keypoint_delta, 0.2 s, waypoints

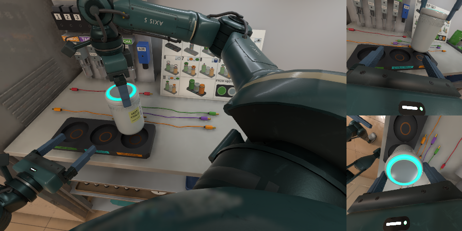R -148 281 369, 0 100 -1, -44 1 90, 94. L -279 383 258, 36 14 92, 93 0 -37, 105. Base. Head -48 46. Camera 484, 0 72 70, 100 0 0

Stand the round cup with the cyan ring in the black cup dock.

R445504488491500507510500493 L500500499501499501500500501 B500500499 E500500
